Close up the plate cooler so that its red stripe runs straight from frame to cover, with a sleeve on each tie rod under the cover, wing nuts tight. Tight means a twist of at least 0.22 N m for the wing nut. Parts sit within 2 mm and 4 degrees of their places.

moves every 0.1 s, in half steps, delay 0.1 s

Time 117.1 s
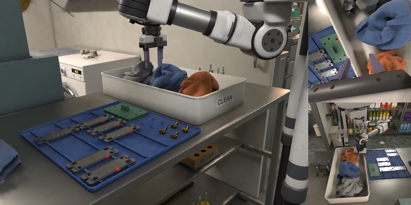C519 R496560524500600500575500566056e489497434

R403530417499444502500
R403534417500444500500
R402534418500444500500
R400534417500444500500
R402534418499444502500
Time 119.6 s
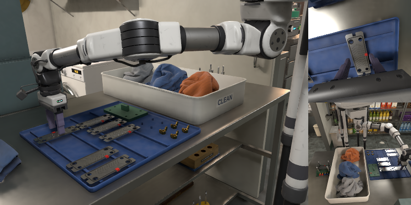C519 R416598454500600500429500570056e492519408

hold
hold
R500502500
R500502500500500500482
hold
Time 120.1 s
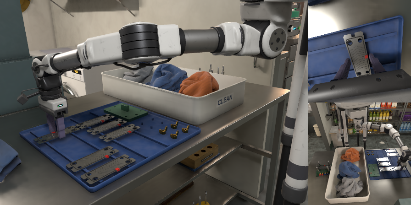C519 R416601454500600500429500570056e491521408

hold
hold
hold
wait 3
R506468505
R517440514500502500500
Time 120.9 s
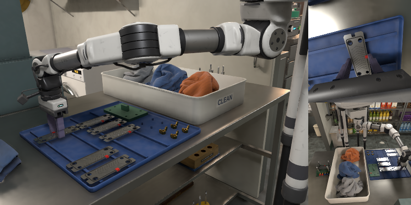C519 R416600454500600500429500570049e491521408

R545428539500520500500
R576436562500538500500e514458478
R592448577500552500500e512462484
R598456582501556498500e508472491
R601462585500558497500
